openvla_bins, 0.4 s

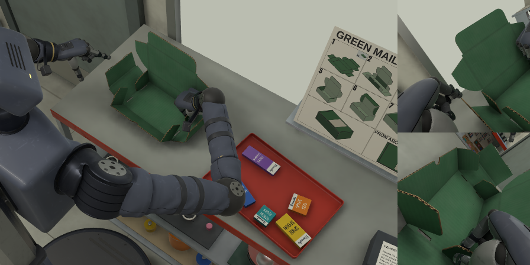R -33 -53 1648, 10 42 90, -78 -52 33, 0, tips 16 39 124, 17 50 125, 6 45 63, -10 43 55, -22 42 50. L -333 -209 1628, 44 44 78, -78 62 8, 68, tips 15 10 124, 16 -101 125, 6 -44 74, -9 -40 66, -22 -39 60. Base. Camera 1370, 1 -56 -83

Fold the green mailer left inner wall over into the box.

128 128 128 128 128 128 0 128 128 128 128 128 128 128 128 128 128 128 128 128 128 128 127 135 139 130 129 82 185 128 128 128 127 127 128 128 128 128 128 128 128 128 128 128 128 128 128
